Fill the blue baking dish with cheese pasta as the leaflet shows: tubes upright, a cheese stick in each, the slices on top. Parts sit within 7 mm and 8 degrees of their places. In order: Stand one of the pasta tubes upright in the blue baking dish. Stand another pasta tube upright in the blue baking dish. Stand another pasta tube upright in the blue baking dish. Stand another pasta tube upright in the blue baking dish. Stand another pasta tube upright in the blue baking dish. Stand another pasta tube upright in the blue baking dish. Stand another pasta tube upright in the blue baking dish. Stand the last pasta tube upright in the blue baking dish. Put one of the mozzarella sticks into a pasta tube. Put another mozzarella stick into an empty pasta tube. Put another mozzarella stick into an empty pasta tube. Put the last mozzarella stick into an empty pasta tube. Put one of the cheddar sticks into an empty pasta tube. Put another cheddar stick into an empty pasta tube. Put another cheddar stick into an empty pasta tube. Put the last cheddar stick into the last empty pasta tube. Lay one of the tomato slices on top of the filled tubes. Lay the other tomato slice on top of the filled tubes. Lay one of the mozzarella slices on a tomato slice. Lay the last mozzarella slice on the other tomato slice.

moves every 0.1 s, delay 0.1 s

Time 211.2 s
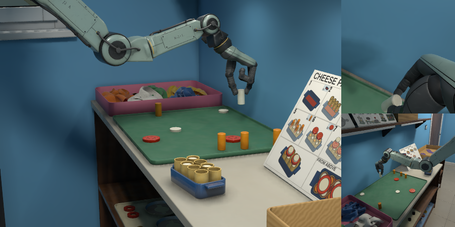C513 R559588715500600500599500512010t519534648i521573650m508554576r487551567e452547671

R486502456499504501500
R486502457500504501500
R487501457500504501500
R487501457499504501500
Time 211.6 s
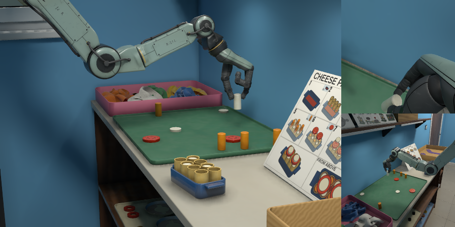C513 R553588696500600500600500507010t519534648i521573650m508554576r487551567e445555661

R486501457499504501500
R487500458500503501500
R488500458500503501500
R488500458499504501500
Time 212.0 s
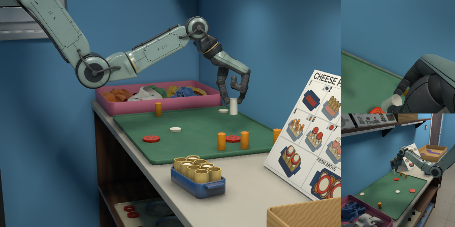C513 R548588676499600500600501501010t519534648i521573650m508554576r487551567e439560653

R488501457499504501500
R488500457500504501500
R487500457500504501500
R487501456499503501500
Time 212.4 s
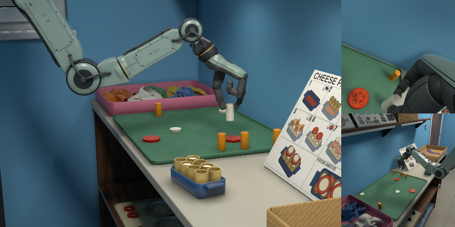C513 R543588657498600501600502495010t519534648i521573650m508554576r487551567e433563646

R487502457499503501500
R488501458500504500500
R487500459500504500500
R486499459499504501500
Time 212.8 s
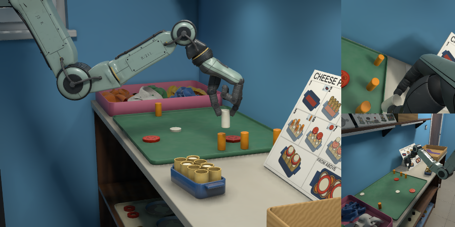C513 R538589638498600501599502490010t519534648i521573650m508554576r487551567e429565640

R486498458499504501500
R486499458500503501500
R486499457500503501500
R486499457499504500500
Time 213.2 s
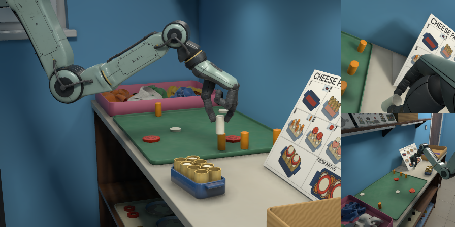C513 R532588619497600501599503484010t519534648i521573650m508554576r487551567e426566634

R487500457499504500500
R488500458500504501500
R488500458500504501500
R488500459499504501500
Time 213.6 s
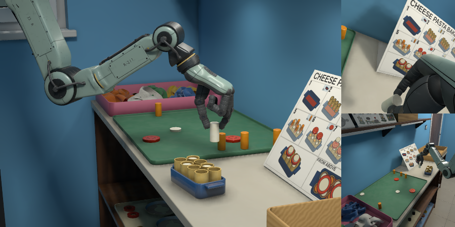C513 R526588599497600501598503479010t519534648i521573650m508554576r487551567e424566629

R487500459499504500500
R487500459499503500500
R487500460499503501500
R488499462500504501500
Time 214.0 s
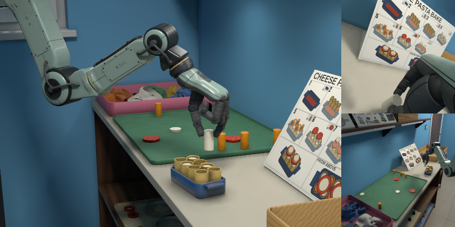C513 R521588580497600501596503473010t519534648i521573650m508554576r487551567e424565622

R489500465500503500500
R491500469499503500500
R492500474
R494504484
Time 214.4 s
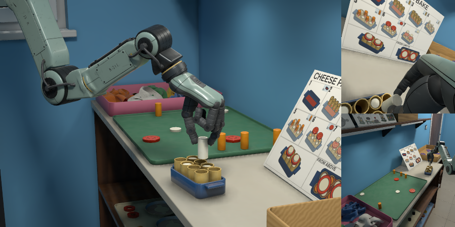C513 R517588564496600501595504469010t519534648i521573650m508554576r487551567e425563616

R497509491500501500500
R499510496
R500508499
R500505500
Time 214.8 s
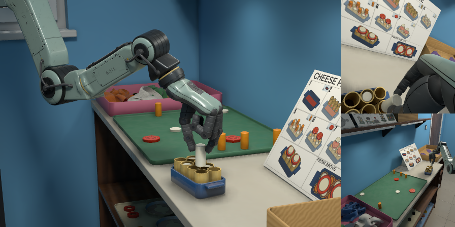C513 R515591559496600501594504467010t519534648i521573650m508554576r487551567e424563614

hold
Rt502510497i501492498
hold
hold
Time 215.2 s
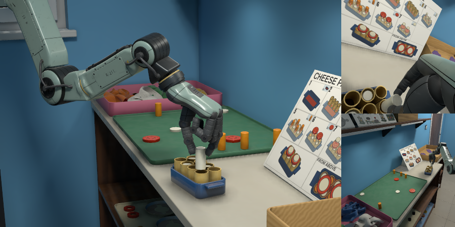C513 R515593559496600501594504467010t519535648i521573650m508554576r487551567e424563615

R500500500499500500500
R501501499499500499500
R501502499
R501502500500500499500
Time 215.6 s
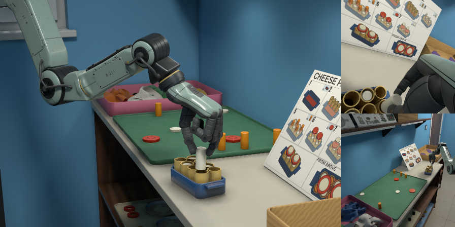C513 R516593559497600500594503467009t520535648i521574650m508554576r487551567e423564615

hold
R500500500
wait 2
R499500500499500499500
R498500500499500498500
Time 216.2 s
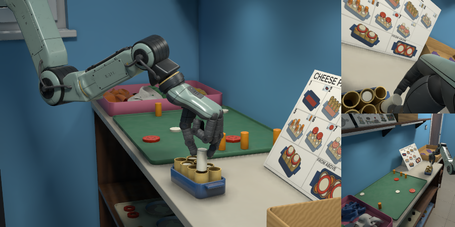C513 R516594559497600500594502467009t520535648i521574650m508554576r487551567e423564615

R498501500499500497500
R498501500499500497500
hold
R500502500500500499500
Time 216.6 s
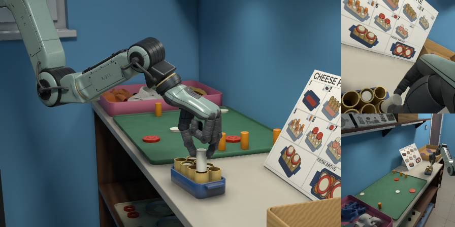C513 R515594558501600498594498467009t520535648i521574650m508554576r487551567e421565616

hold
R500502500
R500502500
R500502500
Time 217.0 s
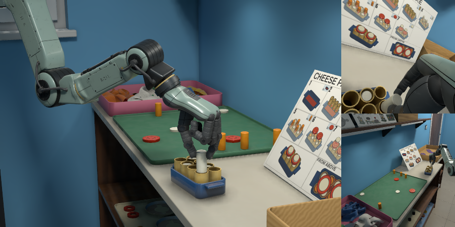C513 R515595558502600498594497467009t520535648i521574650m508554576r487551567e420565617

R500502500
R500504500
R500505501
R500504501t501509498i502490497
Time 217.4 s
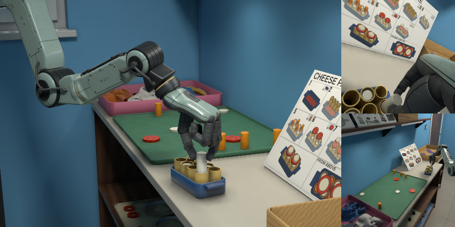C513 R515596558502600498594497467009t520535648i521574650m508554576r487551567e420565617

R500504500
R500504499
R500504499
R499505500
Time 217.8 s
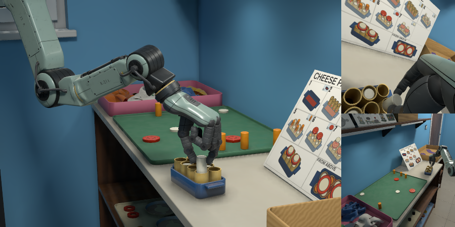C513 R515598558502600498594497467009t520535648i522574650m508554576r487551567e420565617

R499505500
R499504500
R500504500
R500505500
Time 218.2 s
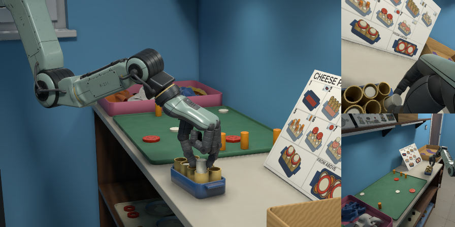C513 R515600558502600498594497467009t520535648i522574650m508554576r487551567e419566617

R500504500
R500503500
hold
R499501501
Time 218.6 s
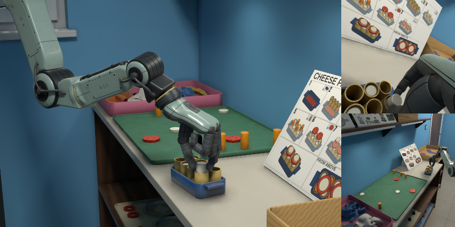C513 R515602558502600498594497467009t520535648i522574650m508554576r487551567e419566618

R500501501
R500501500
hold
hold
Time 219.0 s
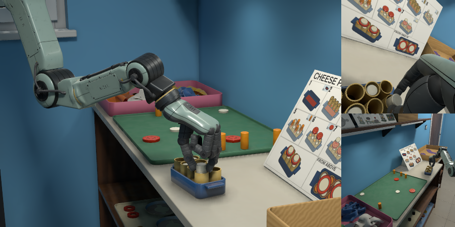C513 R515603558502600498594497467009t520535648i522574650m508554576r487551567e419566618

hold
Rt500505499i500495499
Rt501500500i500499500
Rt500499500i500501500
hold
Rt500499500i500501500
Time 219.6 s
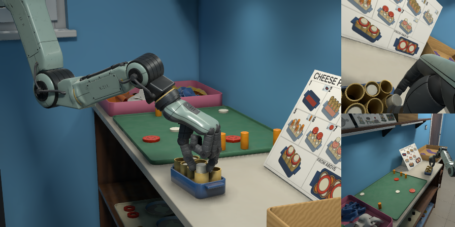C513 R515603558502600498594497467011t520534648i521575650m508554576r487551567e419566618

Rt500499500i500501500
Rt500495500i500505500m500500501r500500501
Rt500493500i499509499m500500502r500498506
Rm500498509r500497508
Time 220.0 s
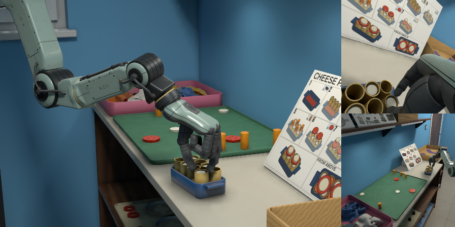C513 R515603558502600498594497467014t520532648i521577650m508554576r486551567e419566618

Rt500498500m500499510r500497508
Rt500501500i499501500m500499509r500499506
Rm499500505r500500504
hold
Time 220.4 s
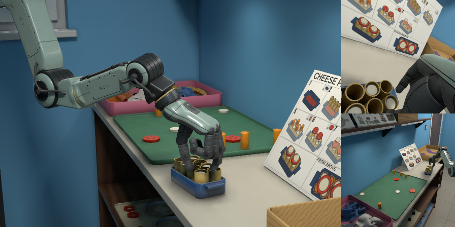C513 R515603558502600498594497467022t520527648i520585649m508552586r487548577e419566618

Rm500500502r500500502
Rr500500501
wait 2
R500494501
R500489502
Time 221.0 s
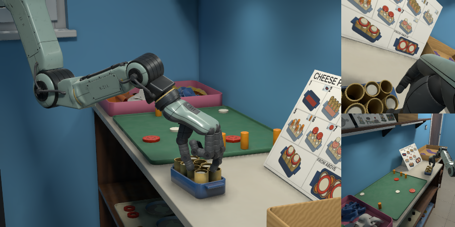C513 R515602558502600498594497467021t520528648i520585650m508552589r487548580e419566618

R501487506
R504488512
R506493524
R509498534500499500500
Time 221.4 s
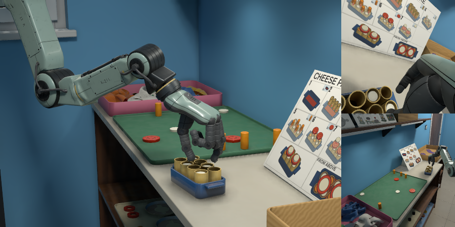C513 R516597562502600498594497467021t520528648i520585650m508552589r487548580e419566619

R510500539500498501500
R510500540
R510500541501499500500
R511499541501499500500
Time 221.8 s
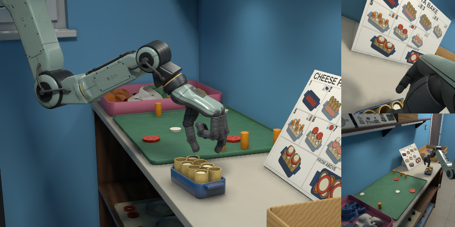C513 R520597580501600498595498469021t520528648i520585650m508552589r487548580e418568625

R511499541
R511499541501498500500
R511500541
R510500540500499501500
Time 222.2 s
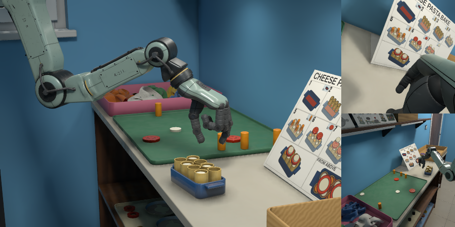C513 R525597599501600499596498471021t520528648i520585650m508552589r487548580e417569631

R510499541500499501500
R511499541501498500500
R510501541
R510502540501499500500
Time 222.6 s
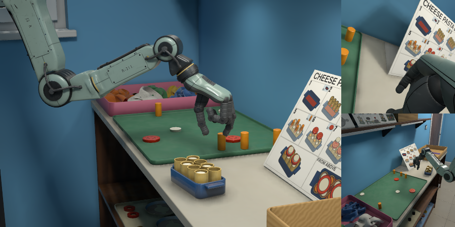C513 R529596617501600499596499472021t520528648i520585650m508552589r487548580e418569636

R510501541501499500500
R510500541501498500500
R509500538
R509500534
